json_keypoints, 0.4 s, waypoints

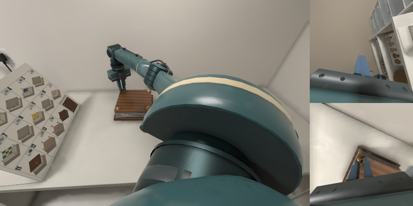R 516 -582 84, 0 -1 -100, -44 -90 1, 12. L 428 251 202, 37 -1 -93, -1 -100 0, 0. Base. Head -64 40. Camera 66 -77 521, 33 -69 -64, -90 -43 0
{"right": {"points": [516.1, -581.0, 203.8, 523.0, -567.1, 83.7, 508.9, -596.3, 83.9]}, "left": {"points": [383.2, 251.8, 313.6, 428.1, 241.1, 202.3, 428.2, 261.0, 202.2]}, "base": [0.0, 0.0, 0.000], "head": [-1.122, 0.699]}

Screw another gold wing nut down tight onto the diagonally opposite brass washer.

{"right": {"points": [515.9, -582.0, 203.7, 529.5, -578.3, 83.6, 500.6, -586.1, 83.8]}, "left": {"points": [383.5, 251.8, 313.9, 428.3, 241.0, 202.7, 428.4, 261.0, 202.6]}}
